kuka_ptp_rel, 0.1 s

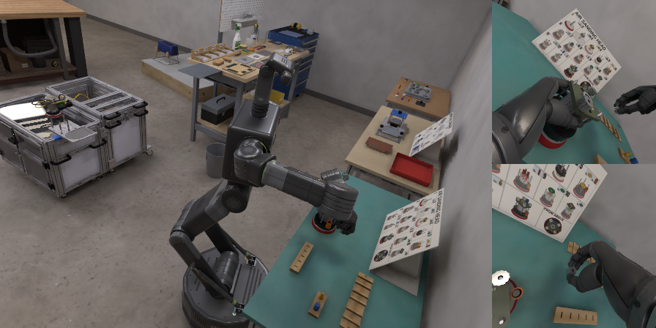R joints 101 29 -116 121 -124 89 -53, 423 -129 960, 0 0 -100, 86 -51 0, 13, tips 15 34 123, 23 62 125, 6 63 124, -10 43 56, -22 42 51. L joints -15 10 -19 110 69 -14 22, 388 15 895, 33 -94 -9, -94 -33 1, 52, tips 9 -15 127, 28 -86 127, 2 -80 132, -13 -118 118, -30 -109 99. Torso joints 347. Base. Camera 105 -1127 1840, -9 82 -56, 97 21 14

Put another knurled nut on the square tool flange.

R: PTP_REL {A1 -0.21, A2 -4.07, A3 1.78, A4 0.11, A5 1.74, A6 2.58, A7 2.93}
R: GRIP(0.0)
L: GRIP(37.2)
